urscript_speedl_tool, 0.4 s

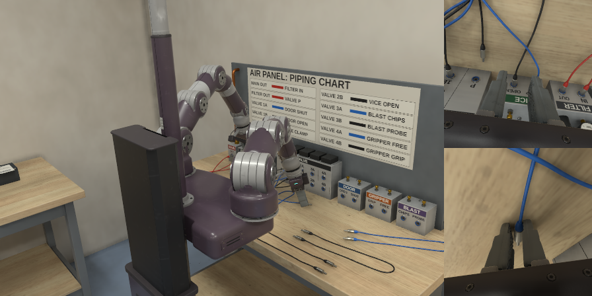R 281 786 1503, 29 96 -4, 16 0 99, 17. L 89 665 1755, 20 97 15, -61 0 79, 32. Base. Camera 802, -2 34 94, 100 6 0

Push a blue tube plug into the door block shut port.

speedl(in_tool([0.000, 0.000, -0.002, 0.00, 0.00, 0.00]), a=5) # right
rq_move(255) # right
speedl(in_tool([0.000, 0.000, 0.000, 0.00, 0.00, 0.00]), a=5) # left
rq_move(169) # left
set_base([0.000, 0.000, 0.000])
